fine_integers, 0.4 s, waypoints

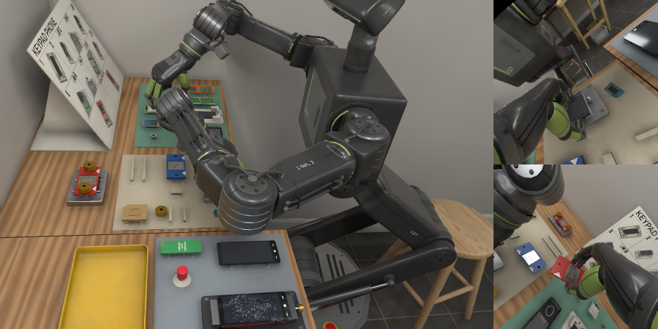R 464 3 122, 1 0 -100, 88 48 1, 41, tips 15 19 125, 24 74 126, 6 75 125, -10 43 56, -22 42 51. L 332 163 16, -1 0 -100, 99 10 -1, 28, tips 16 -18 107, 16 -77 108, 7 -45 64, -10 -42 57, -22 -41 52. Camera 374 932 656, -11 -79 -60, -99 4 12
46393,336,12169,15940,26979,90,4054,1541,1894,12450,2411,7441,12556,645,7455,12519,-1019,4267,5609,-2201,4217,5076,33245,16253,1612,-20992,-23273,15,2813,1597,-1763,10697,1641,-7672,10779,660,-4480,6411,-984,-4196,5749,-2186,-4138,5200

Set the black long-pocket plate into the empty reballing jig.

46341,327,12185,15842,27020,-10,2587,1762,4100,11945,2273,6258,12338,607,6387,12223,-1054,4214,5593,-2164,4217,5064,33245,16253,1212,-20905,-23325,-12,2961,1594,-1596,10702,1621,-7814,10767,661,-4482,6402,-990,-4210,5729,-2134,-4044,5254
